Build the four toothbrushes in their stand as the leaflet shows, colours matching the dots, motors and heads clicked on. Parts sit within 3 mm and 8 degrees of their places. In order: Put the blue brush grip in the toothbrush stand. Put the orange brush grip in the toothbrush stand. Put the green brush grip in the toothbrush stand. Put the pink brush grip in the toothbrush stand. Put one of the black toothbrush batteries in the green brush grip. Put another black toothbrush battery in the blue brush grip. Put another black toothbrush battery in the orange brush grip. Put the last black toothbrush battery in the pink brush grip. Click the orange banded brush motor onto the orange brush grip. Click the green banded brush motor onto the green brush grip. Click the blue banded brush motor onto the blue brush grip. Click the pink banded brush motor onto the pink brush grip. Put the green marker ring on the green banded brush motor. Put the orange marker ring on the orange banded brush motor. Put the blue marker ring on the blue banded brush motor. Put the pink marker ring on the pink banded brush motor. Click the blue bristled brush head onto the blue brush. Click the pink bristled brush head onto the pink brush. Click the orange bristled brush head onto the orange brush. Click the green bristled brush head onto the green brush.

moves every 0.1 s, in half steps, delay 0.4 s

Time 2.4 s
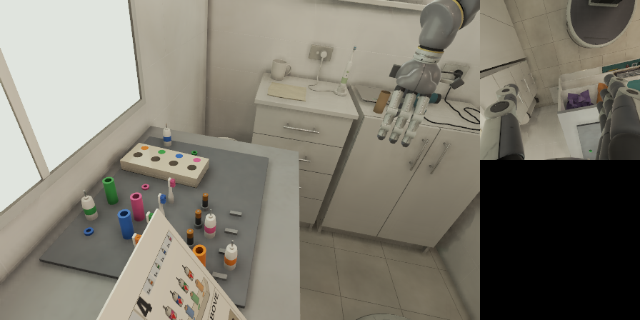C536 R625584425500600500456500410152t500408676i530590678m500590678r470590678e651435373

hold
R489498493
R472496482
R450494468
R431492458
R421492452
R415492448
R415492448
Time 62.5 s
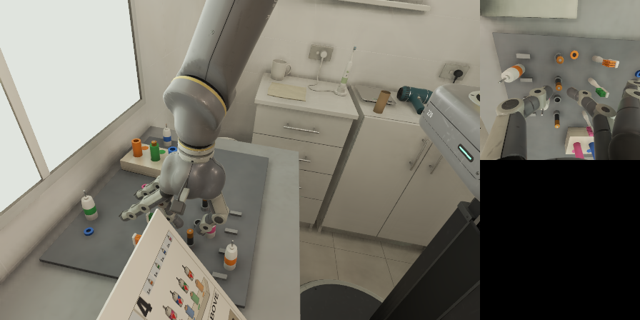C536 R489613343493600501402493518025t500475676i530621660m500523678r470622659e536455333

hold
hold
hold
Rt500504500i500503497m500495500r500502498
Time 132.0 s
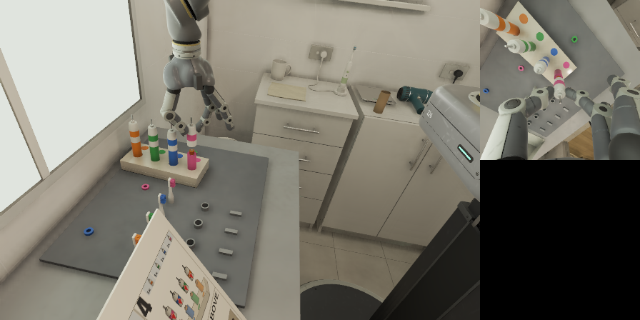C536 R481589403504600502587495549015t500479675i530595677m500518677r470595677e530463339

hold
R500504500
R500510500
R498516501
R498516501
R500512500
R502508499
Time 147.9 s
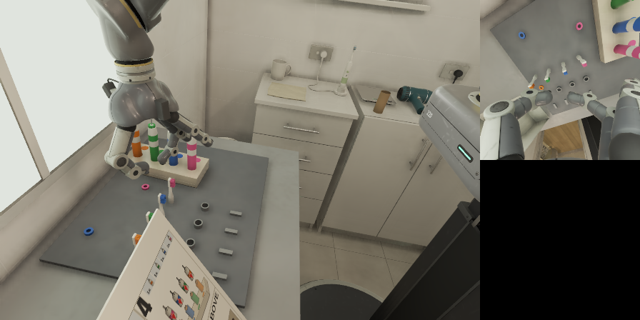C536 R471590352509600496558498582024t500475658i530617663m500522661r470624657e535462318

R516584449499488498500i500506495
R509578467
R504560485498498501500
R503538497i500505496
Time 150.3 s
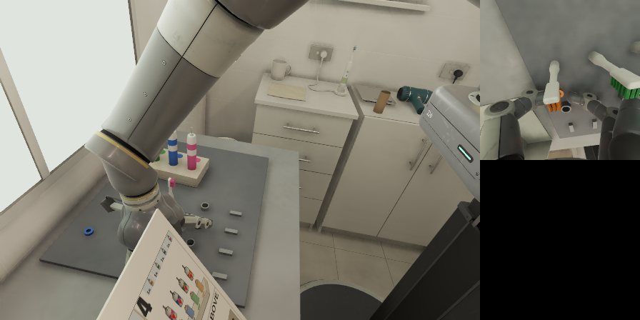C536 R478629330514599497543497590024t500475658i530623659m500522661r470624657e528485309

R500500500
Rt500505500i500502498m500494499
hold
hold
Rt500504500m500495500
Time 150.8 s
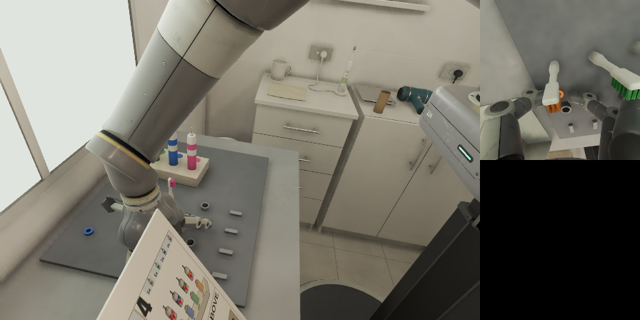C536 R478629330514599497543497590024t500475658i530623659m500522661r470624657e528485309

Rm500496500
Rt500503500m500496500
Rt500499499m500499499
Rt500501498i500500499m500496498r500496503
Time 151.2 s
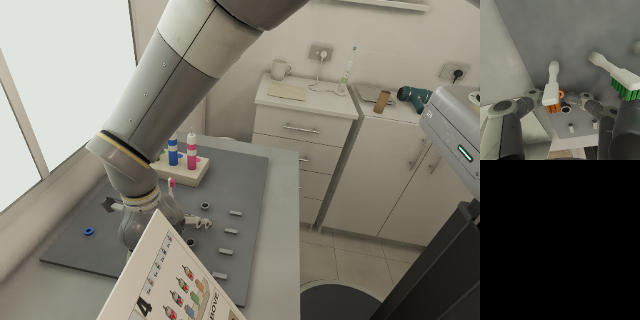C536 R478629330514599497543497590014t500479658i530622659m500517660r470624657e528485309

R500492500i500496503r500493506
R500474500t500503499i500494505m500495498r500493506
R501450502500498500500i500495504r500492506
R502424504i500497502r500492506
R499412518500490500500r500492506
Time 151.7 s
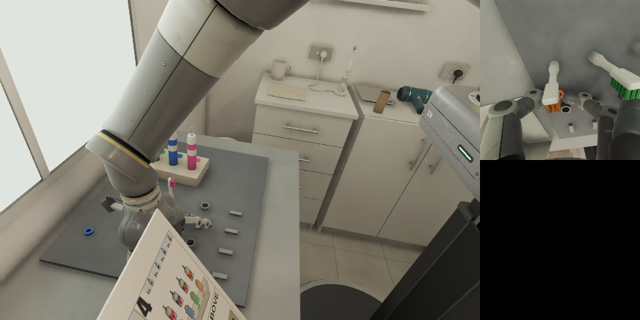C536 R478629330514599497543497590012t500480658i530620661m500515660r470622659e528484309

R499412542500476500500i500499500r500492505
R500426559499466498500r500493505e514450527
R499442562499464498500e507464530
R499456562501464497500i500504497r500495503
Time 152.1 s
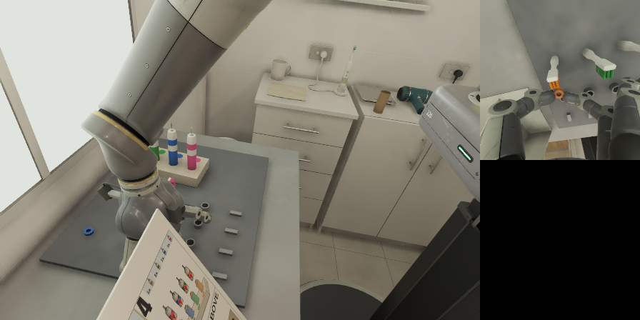C536 R478618330513599497543497590011t500480658i530612667m500514660r470614665e531477309

R497462561501462497500r500499500
R496468559502462499500
R495472557500464500500r500499500
R496474554500464500500r500497502
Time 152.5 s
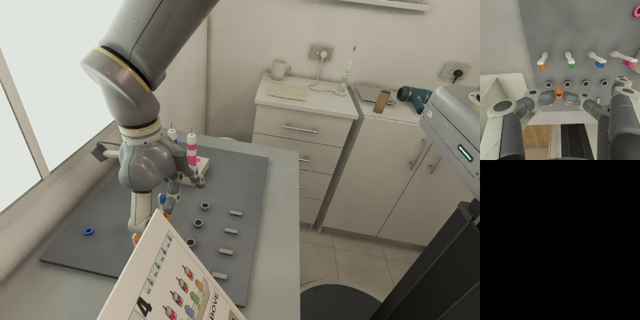C536 R478601343513599500518498598011t500480658i530606672m500514660r470606671e534463316

R496476554502464499500
R495478553502464499500r500497502
R493478552500464500500r500499500
R492480550500464500500
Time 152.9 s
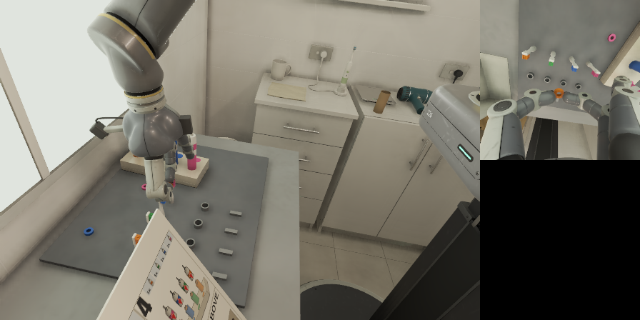C536 R477594356513599504489497599011t500480658i530606672m500514660r470604672e535459324

R494482549500464500500
R493482547500462500500r500499500
R491484544500462500500
R491486544502464499500
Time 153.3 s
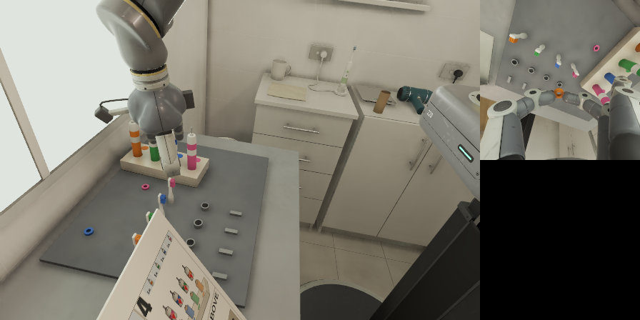C536 R476589368511599508462497592011t500480658i530606672m500514660r470601674e536456331

R490486542502464499500
R489486540500464500500
R490486540500464500500
R489488538500464500500
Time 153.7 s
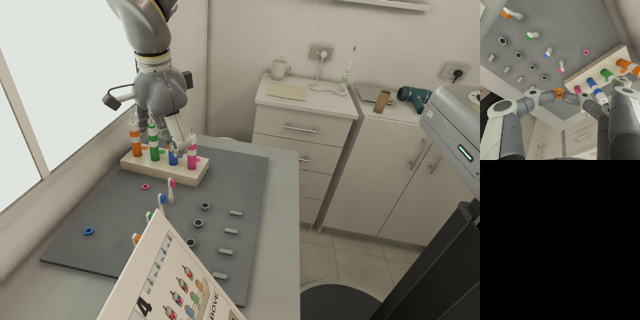C536 R474586377509599510439497580011t500480658i530606672m500514660r470600674e536454337

R488488536500464500500
R487490534500464500500
R487490534501464502500
R486490533501464502500
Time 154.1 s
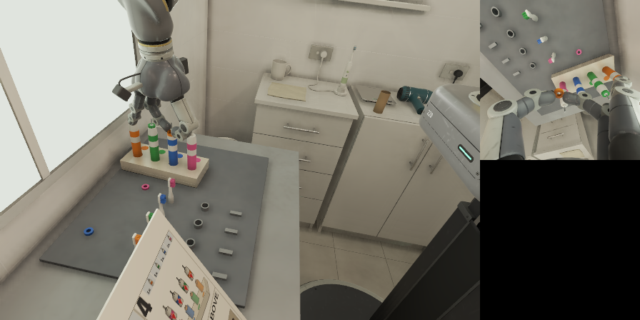C536 R472582387506599513418497557011t500480658i530606672m500514660r470600674e537452345

R485490531500464500500
R484492527500462500500
R484492527500462500500
R484492527500464500500
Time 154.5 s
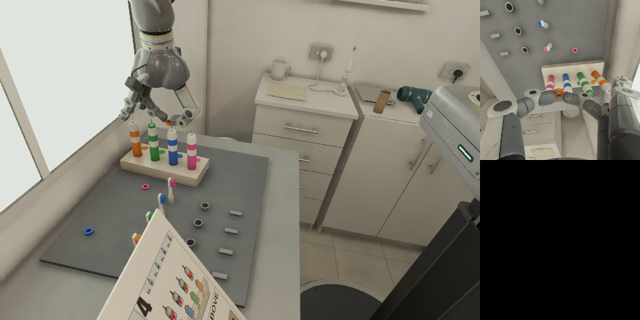C536 R469580393502599514406497535011t500480658i530606672m500514660r470600674e538451350

R483492525500464500500
R481494522499464503500
R481494522499464503500
R480494520500464500500
